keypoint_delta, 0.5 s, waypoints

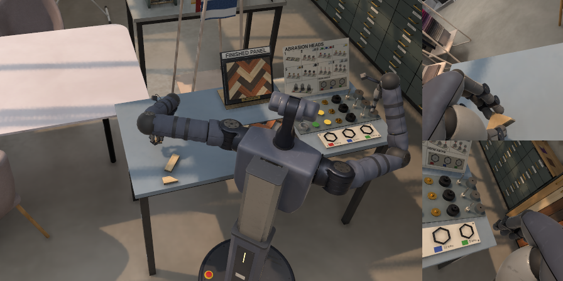R 788 1169 1399, 0 100 0, 47 0 88, 96, tips 15 -12 123, 21 106 124, 4 106 125, -13 107 122, -28 104 102. L -197 1468 1412, 0 100 0, 61 0 79, 13, tips 15 -31 124, 24 -58 125, 6 -60 125, -9 -40 61, -21 -40 55. Base. Camera 1530, 3 72 69, 100 -5 0

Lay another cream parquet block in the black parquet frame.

R501501501499499499499499499t500500500 L614497587497501482501500517t501489497i499506498m500505498r500500497l500499497 B500500500
